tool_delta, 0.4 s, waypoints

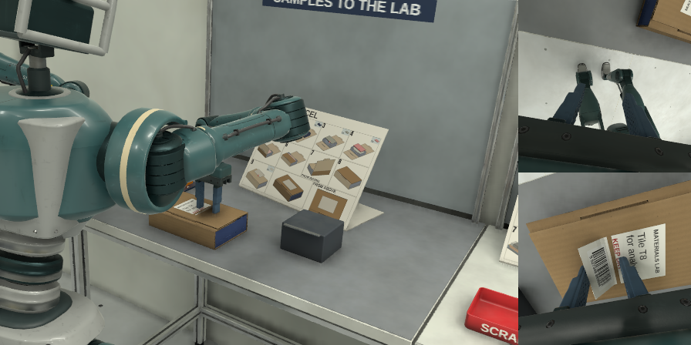R -100 594 1353, 0 100 -1, -83 0 55, 42. L -389 517 1321, 20 97 -14, 81 -25 -53, 55. Base. Camera 665, 2 34 94, 100 -6 0

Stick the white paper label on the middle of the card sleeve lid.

R500491505501500500526 L500500500 B500500500
